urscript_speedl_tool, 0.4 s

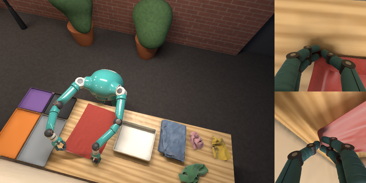R -627 1560 217, 30 85 -42, 64 15 75, 0, tips 0 -8 147, 12 11 148, -12 5 148. L -324 1660 114, -11 88 -46, -97 0 23, 2, tips 0 10 145, 12 -9 147, -12 -10 146. Base. Camera 2483, 5 87 48, 100 -5 0

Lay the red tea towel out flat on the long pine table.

speedl(in_tool([0.011, -0.023, -0.006, 0.05, -0.06, -0.02]), a=5) # right
rq_move(255) # right
set_thumb([0.000, 0.000, 0.000]) # right
set_index([0.000, 0.000, 0.000]) # right
set_middle([0.000, 0.000, 0.000]) # right
speedl(in_tool([0.000, 0.000, 0.000, 0.00, 0.00, 0.00]), a=5) # left
rq_move(247) # left
set_thumb([0.000, 0.000, 0.000]) # left
set_index([0.000, 0.000, 0.000]) # left
set_middle([0.000, 0.000, 0.000]) # left
set_base([0.000, 0.000, 0.000])
